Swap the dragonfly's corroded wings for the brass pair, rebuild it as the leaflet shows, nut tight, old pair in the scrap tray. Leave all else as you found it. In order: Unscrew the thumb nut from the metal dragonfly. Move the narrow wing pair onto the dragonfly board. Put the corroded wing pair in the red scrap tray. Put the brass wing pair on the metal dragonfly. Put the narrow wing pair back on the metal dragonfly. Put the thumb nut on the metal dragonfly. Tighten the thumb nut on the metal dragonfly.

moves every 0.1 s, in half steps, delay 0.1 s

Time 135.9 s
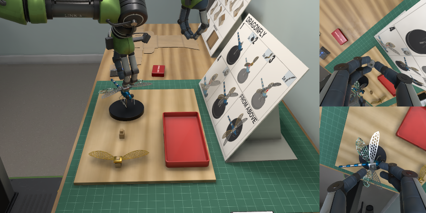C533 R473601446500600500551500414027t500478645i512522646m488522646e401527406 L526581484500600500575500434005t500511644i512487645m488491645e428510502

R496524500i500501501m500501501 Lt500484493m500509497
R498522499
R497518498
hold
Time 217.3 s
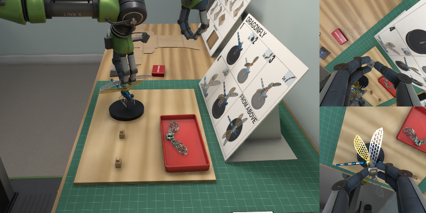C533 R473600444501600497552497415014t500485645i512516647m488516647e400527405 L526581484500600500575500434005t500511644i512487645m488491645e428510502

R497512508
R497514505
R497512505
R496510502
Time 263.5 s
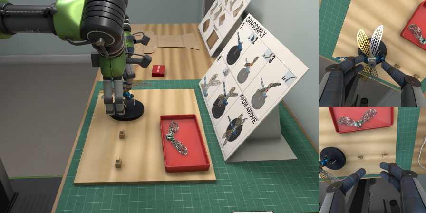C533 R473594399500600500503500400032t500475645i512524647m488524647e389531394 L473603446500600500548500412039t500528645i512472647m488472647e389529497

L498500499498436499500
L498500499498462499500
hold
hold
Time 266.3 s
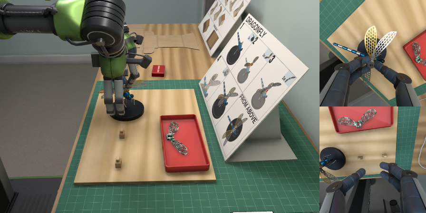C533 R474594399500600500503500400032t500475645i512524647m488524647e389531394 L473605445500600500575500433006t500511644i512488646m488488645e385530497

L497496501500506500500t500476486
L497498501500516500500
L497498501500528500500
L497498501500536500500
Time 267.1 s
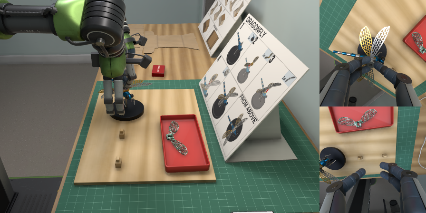C533 R473594399500600500503500400032t500475645i512524647m488524647e389531394 L473605445500600500556500417005t500511644i512488646m488489645e387530497

L494496501500542500500t500479489i500519491m500514494
L494498501500542500500t500484492i500515493m500510495
L496498500500542500500
L496498500500542500500
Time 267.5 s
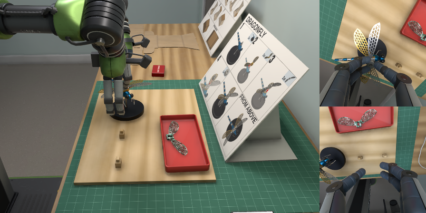C533 R473594399500600500503500400032t500475645i512524647m488524647e389531394 L473605445500600500535500406006t500511644i512488646m488489645e389529496

L496498502500542500500t500481490i500518492m500512495
L496496502499544502500t500479489i500520491m500514494
L496496502499544502500t500480489i500519491
L497496501500544500500t500484492i500515493m500510496
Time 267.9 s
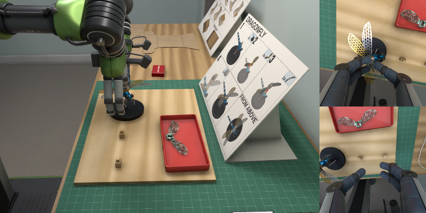C533 R473594399500600500503500400032t500475645i512524647m488524647e389531394 L473605445500600500510500401006t500511644i512488646m488489645e393528496

L497498501500544500500
L494496501500546500500
L496496502499546502500
L496496502500546500500
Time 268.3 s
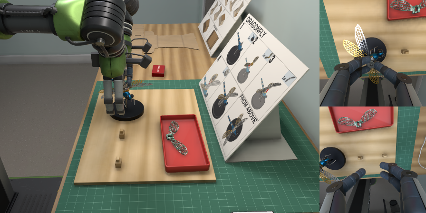C533 R473594399500600500503500400032t500475645i512524647m488524647e388531394 L472605445500600500484500401006t500511644i512488646m488489645e397527494

L496496502500544500500
L496496502500546500500
L496496502500546500500
L498496503500546500500
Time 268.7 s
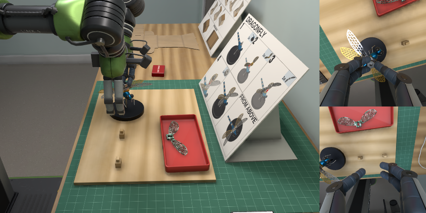C533 R473594399500600500503500400032t500475645i512524647m488524647e388531394 L472605445500600500459500409006t500511644i512487646m488488645e402525492

L498496503500546500500
L498496503500546500500
L498496503500546500500t500483492i500517493m500511496
L498496503500544500500t500480490i500519491m500513494
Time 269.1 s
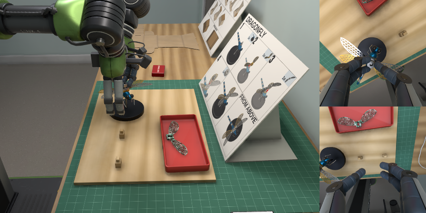C533 R473594399500600500503500400032t500475645i512524647m488524647e388531394 L472605445501600500436500423006t500511644i512488646m488489645e407522490

L498496503500544500500t500481491i500518492
L498496503502544501500t500483492i500517493m500511496
L498496503502544501500
L498496503500544500500t500484492i500516493m500510496
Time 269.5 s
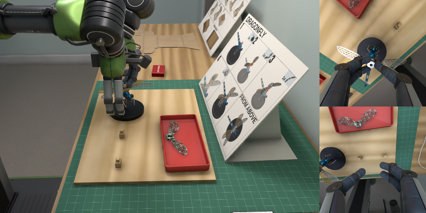C533 R473594399500600500503500400032t500475645i512524647m488524647e388531394 L472605445501600500418500442006t500511644i512488646m488489645e411519488

L497496505500544500500t500483491m500511495
L497496505500544500500t500484493m500510496
L497496505500544500500t500483491i500517492m500511495
L498498503500544500500t500484493i500516493m500510496
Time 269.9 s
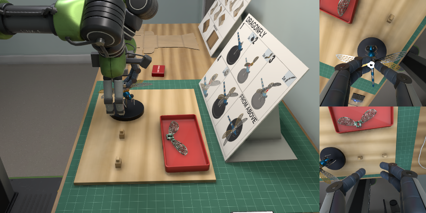C533 R473594399500600500503500400032t500475645i512524647m488524647e388531394 L472605446500600500406500465006t500511644i512488646m488489645e414517485

L498498503500542500500
L498496503502542501500t500483491i500517492m500511495
L498496503502542501500t500484493i500516493m500510496
L498496503500540500500
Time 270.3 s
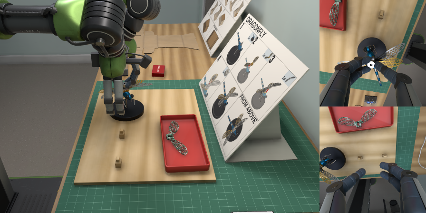C533 R473594399500600500503500400032t500475645i512524647m488524647e388531394 L472605446500600500401500490006t500512644i512488646m488489645e417514482

L498496503500540500500
L498496503500540500500
L498496503500538500500
L498496503500538500500
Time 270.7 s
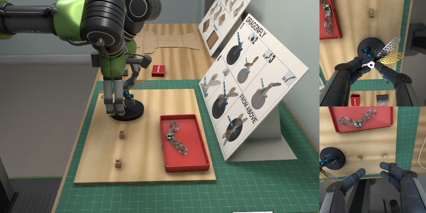C533 R473594399500600500503500400032t500475645i512524647m488524647e388531394 L472605446500600500401500513006t500512644i512488646m488489645e419512480

L498498503500530500500
L499498502500520500500
hold
hold
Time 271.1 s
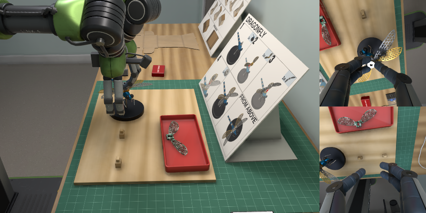C533 R473594399500600500503500400032t500475645i512524647m488524647e388531394 L472605446500600500405500532006t500512644i512488646m488489645e420510478

hold
L499498502501512498500
L498498503501524498500
L498498503501536498500t500482491i500517492m500510495
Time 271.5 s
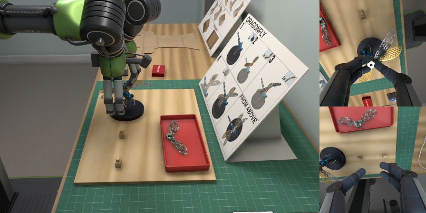C533 R473594399500600500503500400032t500475645i512524647m488524647e388531394 L472605446500600500406500534006t500512644i512488646m488489645e421510477

L498498503500538500500t500480489i500519491m500512494
L499496502500540500500t500484492i500516493m500509496
L499496502500540500500
L499496502500542500500
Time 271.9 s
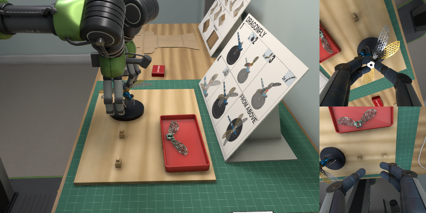C533 R473594399500600500503500400032t500475645i512524647m488524647e389531394 L472605446500600500415500553006t500511644i512488646m488489645e420510476

L499498502500542500500t500481491i500518491m500511495
L499498502500542500500t500483492i500517492m500510496
L499496502501544498500
L499496502501544498500t500480490i500519491m500512495
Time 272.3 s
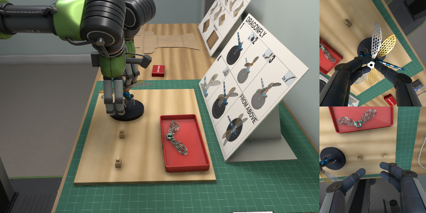C533 R473594399500600500503500400032t500475645i512524647m488524647e388531394 L472605446500600500430500572006t500511644i512488646m488489645e419510475

L498496503501544498500t500478488i500521489m500514493
L498496503500544500500t500479489i500520490m500514494
L499496502500546500500t500484493i500516493m500509496
L499496502500546500500t500485493
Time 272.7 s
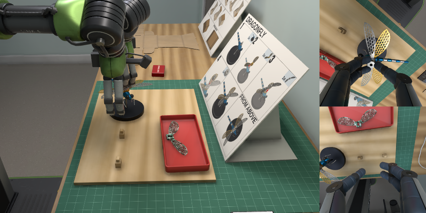C533 R473594399500600500503500400032t500475645i512524647m488524647e388531394 L473605446500600500451500587005t500511644i512488646m488489644e415513475

L499496502500546500500
L498496503500546500500
L498496503501546498500
L499496502501546498500
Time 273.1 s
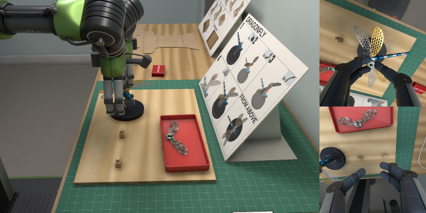C533 R473594399500600500503500400032t500475645i512524647m488524647e388531394 L473605446499600500476500597006t500512644i512488646m488489645e411515475

L499496502501546498500
L499496502500546500500t500483492i500517492m500510496
L499496502498548499500t500484492
L497496501498548499500t500484493i500516492m500509496
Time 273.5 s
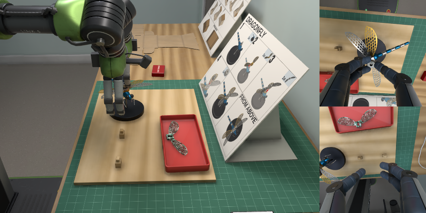C533 R473594399500600500503500400032t500475645i512524647m488524647e388531394 L473605446500600500503500600006t500511644i512488646m488489645e407518477

L497496501500548500500
L497496501501546498500
L497496501500546500500t500482491i500518491m500512495
L499496502498548499500t500479489i500520490m500514494
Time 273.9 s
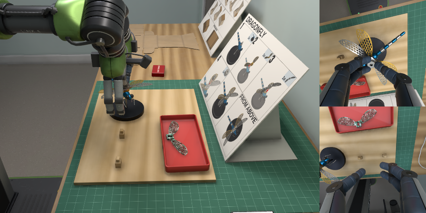C533 R473594399500600500503500400032t500475645i512524647m488524647e388531394 L473605446500600500530500595006t500512644i512488645m488489645e402521479

L499496502498548499500t500476487i500522489m500516493
L499496502501548498500m500515493
L497496501501546498500t500478489i500521490m500514494
L499496502500546500500t500477488i500522489m500515493
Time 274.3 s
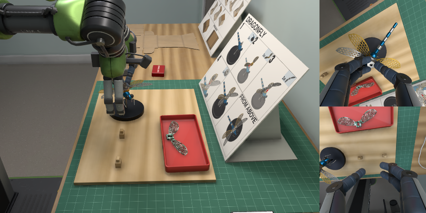C533 R473594399500600500503500400032t500475645i512524647m488524647e388531394 L473605446500600500555500583005t500511644i512488645m488490645e398524483

L499496502498546499500t500476487i500523488m500516492
L499496502498546499500
L497496501498546499500
L497496501500546500500t500479489i500521490m500514494
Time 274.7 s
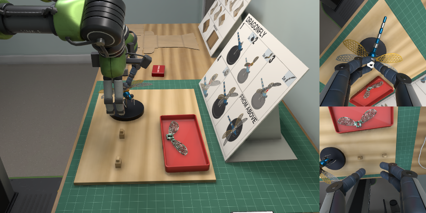C533 R473594399500600500503500400032t500475645i512524647m488524647e388531394 L473605446500600500576500565005t500511644i512488645m488490645e394526486

L497496501500546500500t500476487i500523488m500516492
L497496501500546500500
L497496501498544499500
L497496501498544499500
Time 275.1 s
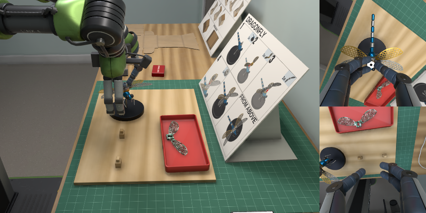C533 R473594399500600500503500400032t500475645i512524647m488524647e389531394 L473605446500600500590500543005t500511644i512488645m488490645e390528489

L497496501498544499500
L497496501498544499500
L497496501500542500500
L497496501500542500500
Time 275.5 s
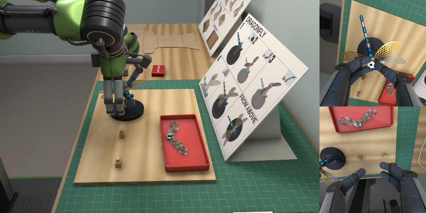C533 R473594399500600500503500400032t500475645i512524647m488524647e389531394 L473605446500600500598500518005t500511644i512488645m488490644e388529492

L497496501500540500500
L497496501498540499500
L496496502498540499500
L497496501498540499500
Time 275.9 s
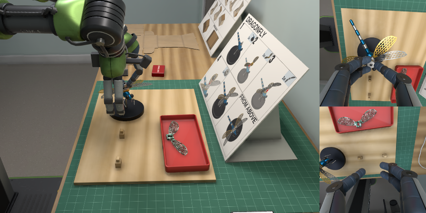C533 R473594399500600500503500400032t500475645i512524647m488524647e389531394 L473605446500600500600500495005t500511644i512488645m488490644e386530494

L497496501500536500500
L498496499500526500500
hold
Lt500479489i500522489m500514494
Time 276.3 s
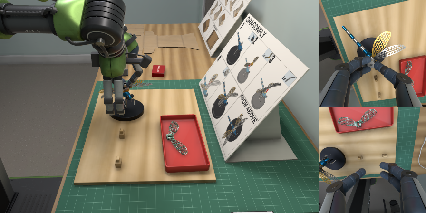C533 R473594399500600500503500400032t500475645i512524647m488524647e389531394 L473605445500600500596500474005t500511644i512488645m488490644e385530495

Lt500484493i500517492m500509496
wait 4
L496494502
hold
hold
Lt500481491i500519491m500512495
Lt500478489i500521490m500514494
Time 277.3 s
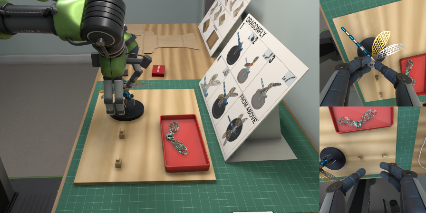C533 R474594399500600500503500400032t500475645i512524647m488524647e389531394 L473605446500600500596500472006t500512645i512488645m488489645e385530495

Lt500476487i500523488m500516493
hold
Lt500487495i500512495m500508497
Lt500501500i500500501m500499500
Lt500502500i500498500m500498500
Lt500502500i500497500m500497500
Lt500503499i500497499m500497499
Lt500509500i500492500m500492500
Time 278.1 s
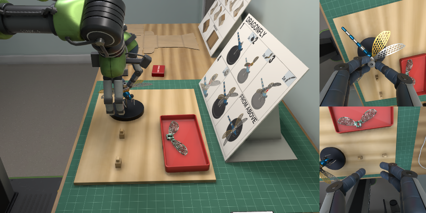C533 R473594399500600500503500400032t500475645i512524647m488524647e389531394 L473604445500600500596500472011t500514645i512486646m488487645e384530495

Lt500515500i500486500m500483501
Lt500512500i500489500m500487501
Lt500507500i500493500m500493501
hold
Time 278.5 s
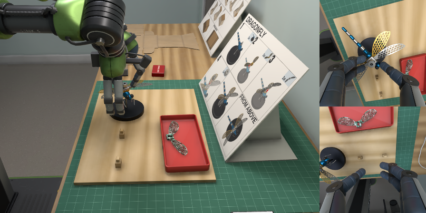C533 R473594399500600500503500400032t500475645i512524647m488524647e389531394 L473604446500600500596500472036t500527645i512475646m488474646e385530495

L497496501
L494492501
L494490501500488500500m500499500
L496494502500464500500
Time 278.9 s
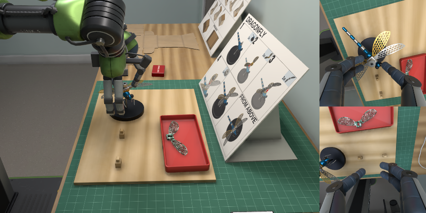C533 R473594399500600500503500400032t500475645i512524647m488524647e389531394 L473604446500600500596500472039t500529645i512472646m488473646e384530496

L499496502500440500500
L499498502500426500500
L500498500500420500500
L499498502500414500500
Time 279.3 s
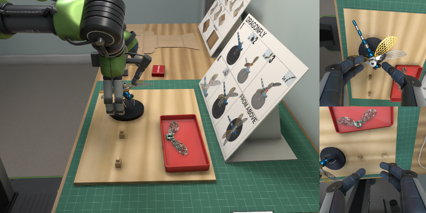C533 R473594399500600500503500400032t500475645i512524647m488524647e389531394 L472603446499600500600501504040t500529645i512472646m488472646e385530494

L500498500501410498500
L499498502501406498500
L498498499501404498500
L498498499500402500500
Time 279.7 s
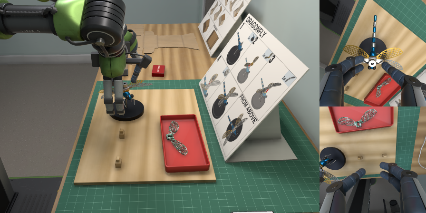C533 R473594399500600500503500400032t500475645i512524647m488524647e389531394 L473603446500600500584500554040t500529645i512472646m488472646e390528489

L500498500500400500500
L499498502500398500500
L499498502502394501500
L497498501502392501500
